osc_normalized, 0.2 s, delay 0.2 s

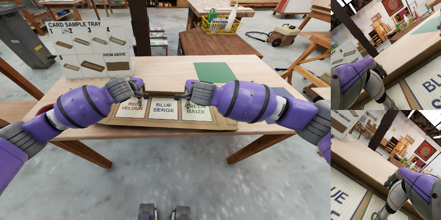R 590 -94 870, 27 0 -96, 96 -2 27, 68, tips 15 -16 122, 23 66 126, 4 68 126, -14 67 120. L 590 145 870, 26 -1 -96, -96 1 -26, 70, tips 15 12 123, 21 -73 125, 4 -73 125, -12 -74 122. Base. Camera 171 3 1273, 62 3 -78, 4 -100 0

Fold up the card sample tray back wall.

[0.000, 0.000, 0.000, 0.000, 0.000, 0.000, -0.06, 0.000, 0.000, 0.000, 0.000, 0.000, 0.000, 0.000, -0.007, 0.001, 0.000, 0.000, 0.000, 0.000, 0.000, 0.000, 0.000, 0.000, 0.000, 0.01, 0.000, 0.000, 0.000, 0.000, 0.030, -0.004, 0.003, 0.024, 0.002, 0.003, 0.033, -0.001, 0.000, 0.000, 0.000]
